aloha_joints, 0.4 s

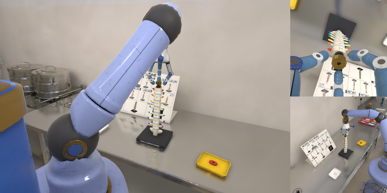R joints 61 40 70 75 -38 88 -57, 526 -182 308, 0 0 -100, 48 88 0, 42, tips 0 -29 146, 25 14 146, -25 14 146. Torso joints 530. Base. Camera -270 -190 525, 93 8 -35, 10 -99 4
[1.066, 0.705, 1.218, 1.316, -0.655, 1.544, -0.997, 0.29, 0.000, -0.029, 0.146, 0.025, 0.014, 0.146, -0.025, 0.014, 0.146, 0.530, 0.000, 0.000, 0.000]

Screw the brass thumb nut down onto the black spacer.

[1.107, 0.807, 1.387, 1.314, -0.789, 1.618, -1.792, 0.30, 0.000, -0.029, 0.146, 0.025, 0.015, 0.146, -0.025, 0.014, 0.146, 0.530, 0.000, 0.000, 0.000]
